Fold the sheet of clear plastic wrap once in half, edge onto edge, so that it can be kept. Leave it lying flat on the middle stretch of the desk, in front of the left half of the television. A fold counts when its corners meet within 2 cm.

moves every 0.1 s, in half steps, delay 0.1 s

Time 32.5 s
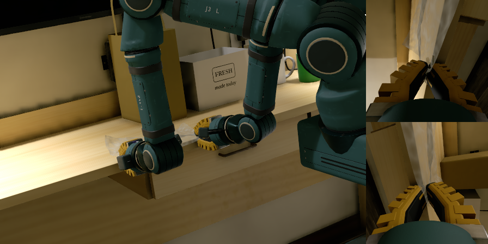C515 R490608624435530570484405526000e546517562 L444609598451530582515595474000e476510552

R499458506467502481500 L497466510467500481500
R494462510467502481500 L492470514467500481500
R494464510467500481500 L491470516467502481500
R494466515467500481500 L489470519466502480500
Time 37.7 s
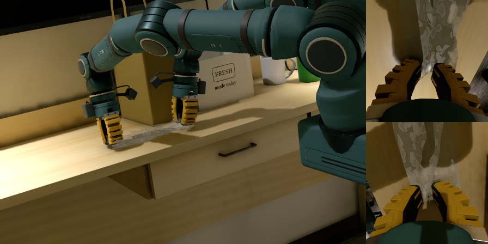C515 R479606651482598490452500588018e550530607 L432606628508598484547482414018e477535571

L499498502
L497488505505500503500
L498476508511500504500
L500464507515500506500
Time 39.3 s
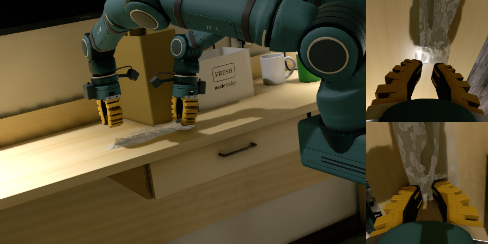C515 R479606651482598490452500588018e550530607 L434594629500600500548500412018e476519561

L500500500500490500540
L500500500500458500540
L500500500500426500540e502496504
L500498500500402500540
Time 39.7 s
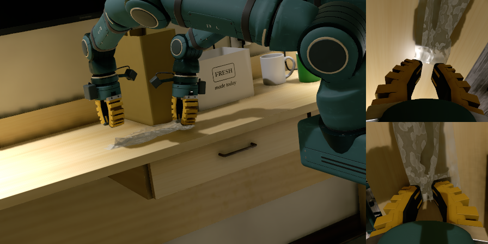C515 R479606651482598490452500588018e550530607 L434594629500600500575500434031e476518561

L499502497500392500540
L500500500500386500540
L500500500500384500528
L500498500500384500500
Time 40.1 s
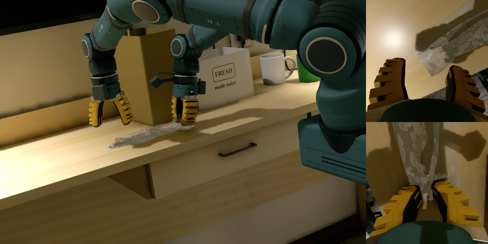C515 R479606651482598490452500588018e550530607 L434594629500600500600500498059e478516563

L500500500500388500500
L500500500500398500500
L501502505500418500500e508498510
L511506520500452500500
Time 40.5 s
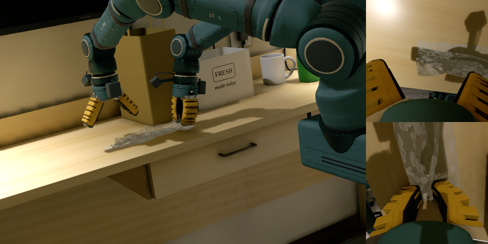C515 R479606651482598490452500588018e550530607 L434594629500600500577500564087e480514566

L519514534
L523526544
L520536542
L517548533
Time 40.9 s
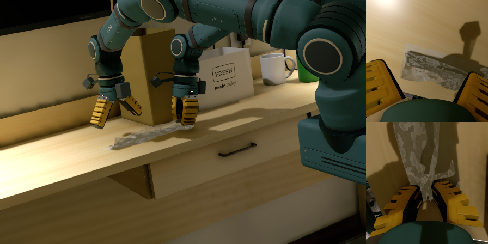C515 R479606651482598491452500588018e550530607 L438599637500600500572500570087e482519572

L512554523
L508554514
L503550506
L501538503
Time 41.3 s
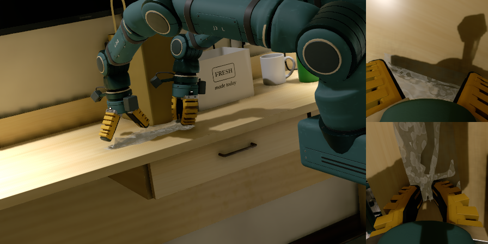C515 R479606651482598490452500588018e550530607 L439611640500600500572500569087e483527577

L498524499
L500512500
hold
hold
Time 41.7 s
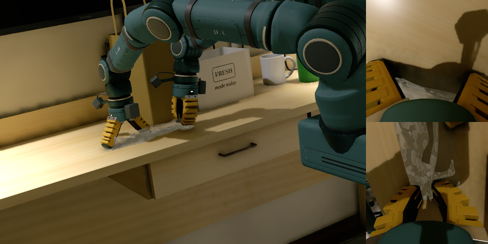C515 R479606651482598491452500588018e550530607 L439612641500600500572500570087e483529577

hold
hold
R500500500500500500482
hold
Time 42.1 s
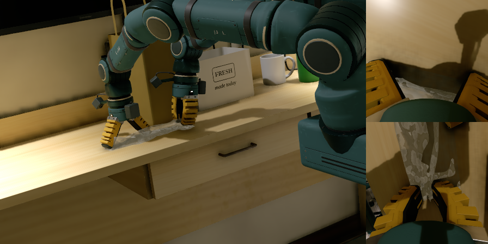C515 R479606651482598491452500588018e550530607 L439612641500600500572500569087e483529577

hold
hold
hold
hold
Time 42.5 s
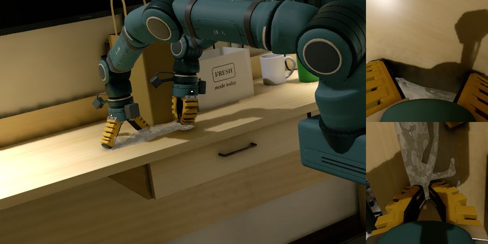C515 R479606651482598491452500588000e550530607 L439612641500600500572500569087e483529577

hold
hold
hold
hold
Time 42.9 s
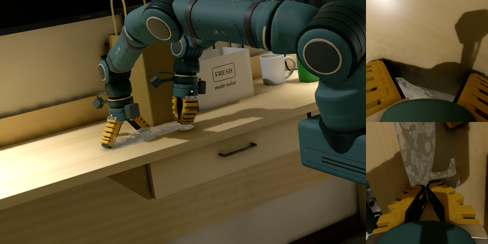C515 R479606651482598491452500588000e550530607 L439612641500600500572500569087e483529577

hold
R496490507503500502500
R493480517505498503500
R489478523508496507500
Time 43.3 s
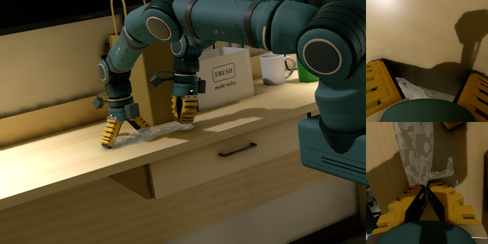C515 R478603653481598492452498588000e550529607 L439612641500600500572500569087e483529577

R486488529508494507500
R485500530508494507500
R486512529509496505500
R489520523508496507500
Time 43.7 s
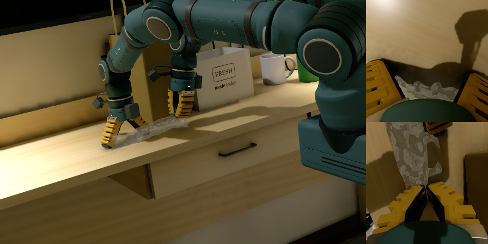C515 R475603658477597497449491585000e551533610 L439612641500600500572500570087e483529577

R490522517508496507500
R494518510
hold
hold
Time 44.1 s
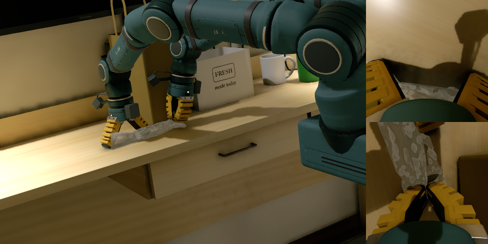C515 R474606661474597500447486584000e551536612 L439612641500600500572500570087e483529577

hold
hold
R500500500500500500516
hold
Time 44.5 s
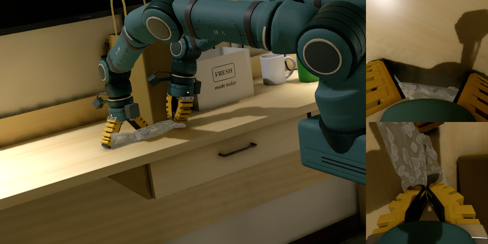C515 R474606661474597500448486584000e551536612 L439612641500600500572500570087e483529577

hold
hold
hold
hold
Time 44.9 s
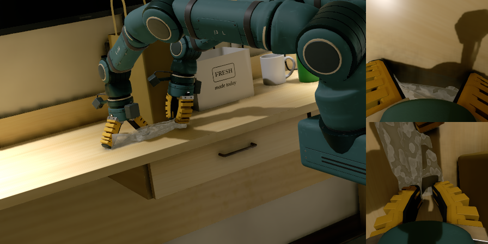C515 R474606661474597500448486584018e551536612 L439612641500600500572500570087e483529577

hold
hold
hold
hold
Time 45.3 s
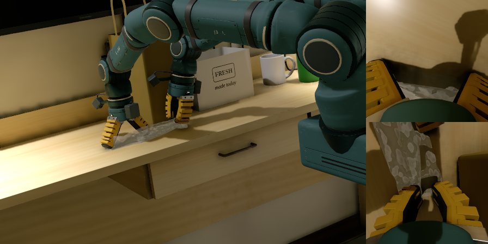C515 R474606661474597500448486584018e551536612 L439612641500600500572500570087e483529577

hold
hold
hold
hold
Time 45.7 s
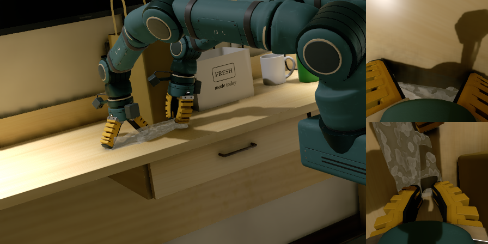C515 R474606661474597500448486584018e551536612 L439612641500600500572500570087e483529577

hold
hold
hold
hold
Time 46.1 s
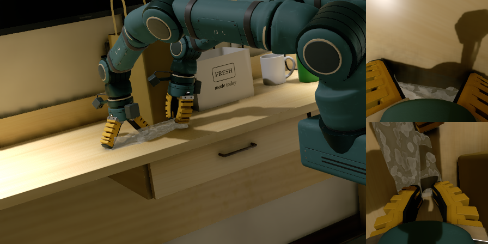C515 R474606661474597500448486584018e551536612 L439612641500600500572500570087e483529577

hold
hold
hold
R501484503500500496500 L503484499
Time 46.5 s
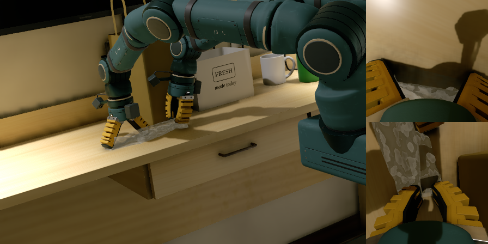C515 R474606661474597500448486584018e551536612 L439612641500600500572500570087e483529577

R501470505501500494500 L503464499500496500500
R506462506500502493500 L504452500500482500500
R512466503500502493500 L507456500500470500500
R519470504500502493500 L510464503500464500500
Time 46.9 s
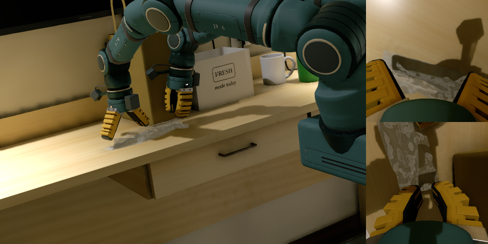C515 R476599662479598500448489585018e552534612 L441604641500600500561500579087e484523576

R524472503500500493500 L511466504500460500500
R531472502500500493500 L516470505500458500500
R535474500500500493500 L518474506500460500500
R540474498500500493500 L521478508500460500500e507480500
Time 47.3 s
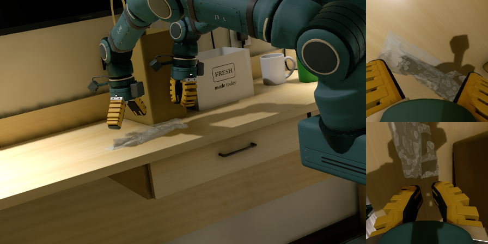C515 R481594662484599500447491585018e552525610 L443598642500600500539500592087e486517576

R545476499500500493500 L523482509500460500500e509482501
R552478498500502493500 L528486512500460500500
R557478498500502493500 L531488514500460500500
R564478498500500493500 L535488516500460500500
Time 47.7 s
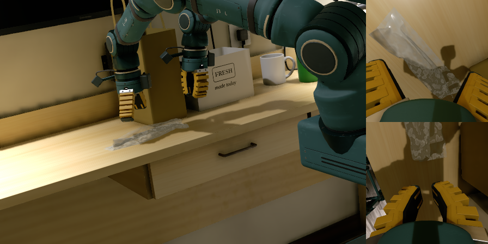C515 R491589662488599500448494585018e555513606 L449595644500600500512500599087e489512577

R569480497500500493500 L538492518500460500500
R575484495500502493500 L541496522500460500500
R579484495500502493500 L546498525500460500500
R583486493500500493500 L549500527500460500500
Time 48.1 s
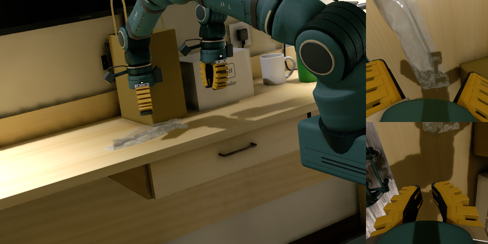C515 R506585661492600500448496585018e559501602 L457594648500600500483500599087e493509581

R590488493501500491500e524448479 L553502531500460500500
R595490493501500491500e526452480 L559504534500462500500
R597490492500502493500 L561504538501462498500
R595492493500502493500 L559506537500464500500
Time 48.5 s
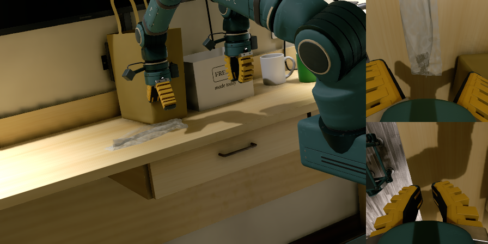C515 R525583660497600500448498586018e566490599 L468595655500600500457500590087e500508586

R580492494 L550506534500470500500
R546496497500500496500 L530504520500484500500
R517498498499500497500
hold
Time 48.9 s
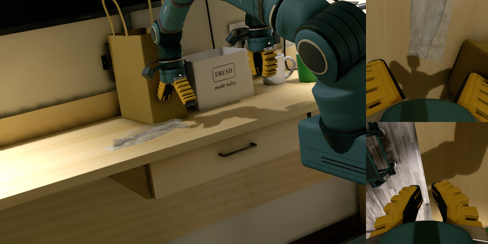C515 R536582659500600500449500586018e570485598 L475595660500600500444500583087e504508590

L498500499500500500500
hold
R500500500 L500500500
hold
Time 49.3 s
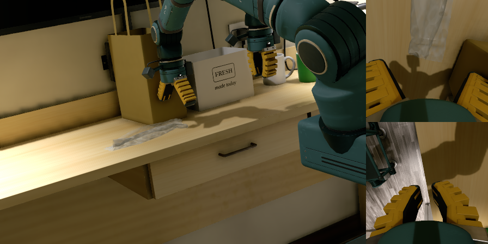C515 R536582659500600500449500586018e570485598 L475595659500600500444500583087e504508590

hold
hold
hold
hold
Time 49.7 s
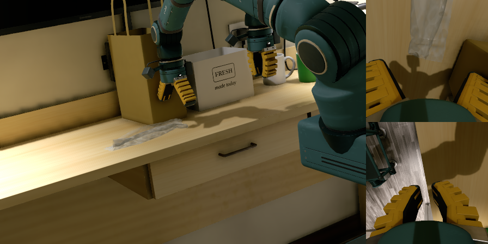C515 R536582659500600500449500586018e570485598 L475595659500600500444500583087e504508590

hold
hold
hold
hold
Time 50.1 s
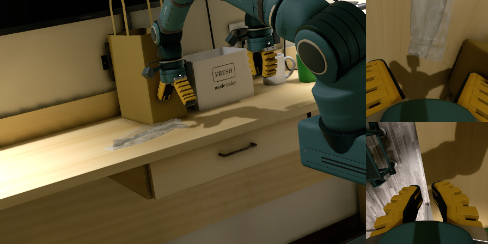C515 R536582659500600500449500586018e570485598 L475595659500600500444500583087e504508590

hold
hold
L505502487500498500500
L510508471500496500500
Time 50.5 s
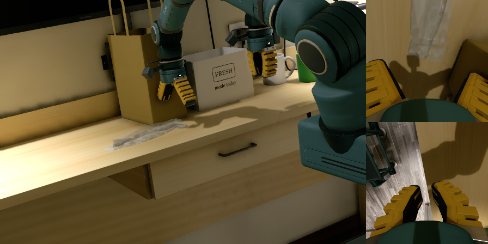C515 R536582659500600500449500586018e570485598 L476596659500600500444500583087e504507590

L510524467500496500500
L509540473500496500500
L506552482500496500500
L503554490500496500500
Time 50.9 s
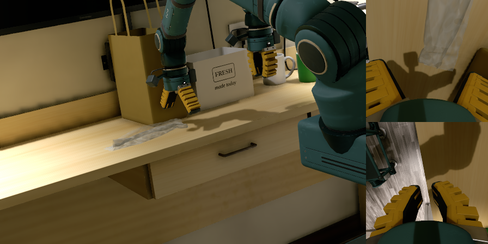C515 R536582659500600500449500586018e570485598 L477603653500600500441500581087e503506588

R500500500 L500550496
L500540500500498500500
L500530500
L501522498
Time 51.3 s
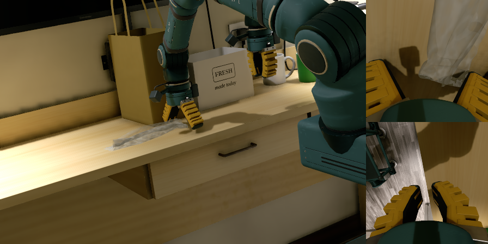C515 R536582659500600500449500586018e570485598 L478611653500600500440500580087e503511591

L500512500
L500504500e493504496
L500504500
hold
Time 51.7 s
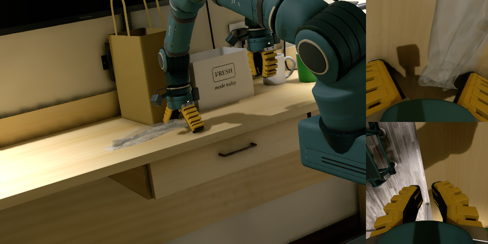C515 R536582659500600500449500586018e570485598 L478612653500600500440499580087e502512590

hold
L502504489498504499500
L506504478498510499500
L507504472500512500500
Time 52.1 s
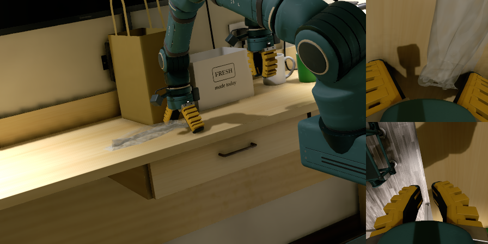C515 R536582659500600500449500586018e570485598 L478612651500600500442499582087e502510589

L508504467498514499500
L505504468498516499500
L507504469500516500500
L508504470500514500500
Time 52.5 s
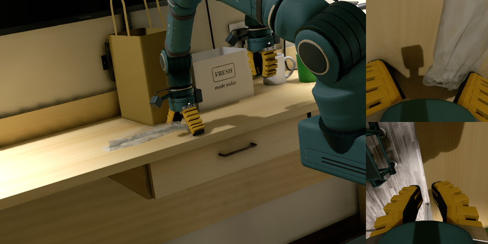C515 R536582659500600500449500586018e570485598 L480612645500600501452499588086e501506586

L507504472498512499500
L502504480500508500500
hold
hold
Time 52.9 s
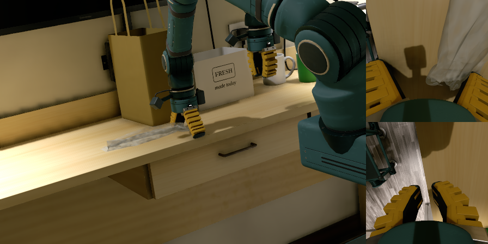C515 R536582659500600500449500586018e570485598 L481612641500600500456500590087e500504584

hold
hold
hold
L499490502493500496500
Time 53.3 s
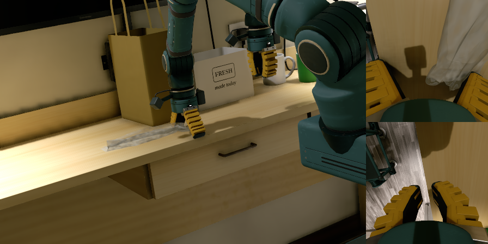C515 R536582659500600500449500586018e570485598 L481612641500600501456499590087e500504584

L498476503487500495500
L497460510483500493500
L496454514480500491500
L492454521478500490500
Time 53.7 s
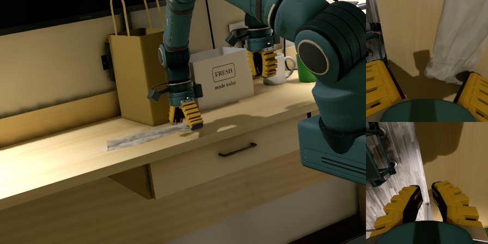C515 R536582659500600500449500586018e570485598 L480605643505599490456511589087e501505585

L490462524480500491500
L493478517487500495500
hold
L500500500
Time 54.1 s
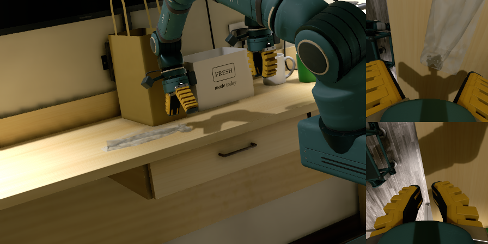C515 R536582659500600500449500586018e570485598 L479600646509598480457522588087e501509589

hold
L499500502500500500460
L495500509500500500460
L494500515500500500460
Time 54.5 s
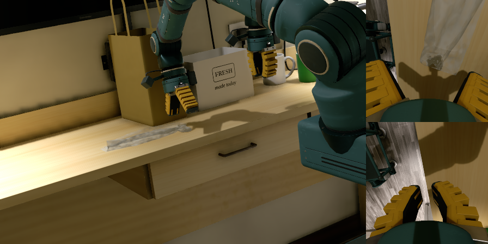C515 R536582659500600500449500586018e570485598 L478600647509598480457522588073e501510589

L494510515500500500464
L496522511
L496530507
L498530503
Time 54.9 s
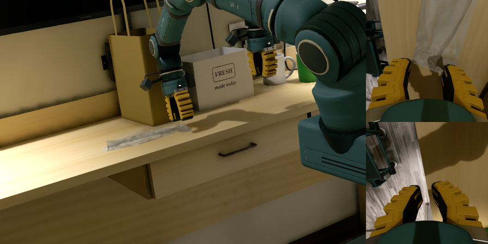C515 R536582659500600500449500586018e570485598 L477604649509597480457522588047e501515591

L499528502
L500522500
L500514500
hold
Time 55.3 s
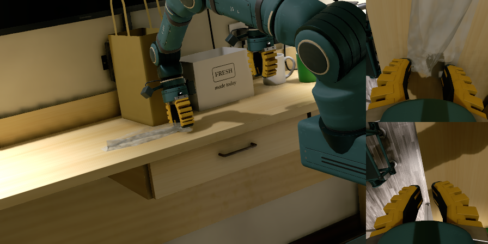C515 R536582659500600500449500586018e570485598 L477608650509598481457521588047e501517592

hold
hold
L498510508498500499490
L493510517498500499490
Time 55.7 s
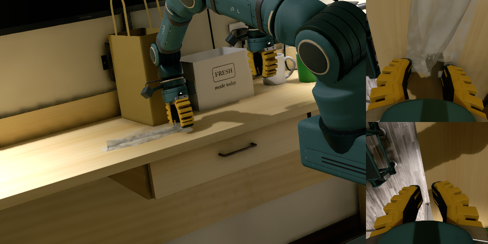C515 R536582659500600500449500586018e570485598 L477608650509598481457521588046e501518592

L494510515498500499490
hold
L500508500498500499490
L501508498498500499490
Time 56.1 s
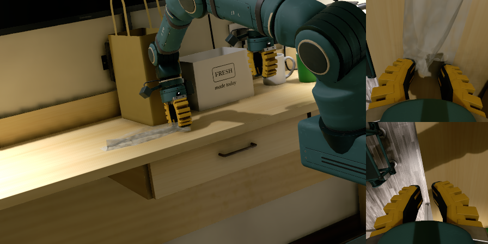C515 R536582659500600500449500586018e570485598 L476608652509598481457521588037e501520594

hold
hold
hold
L498508503498500499490
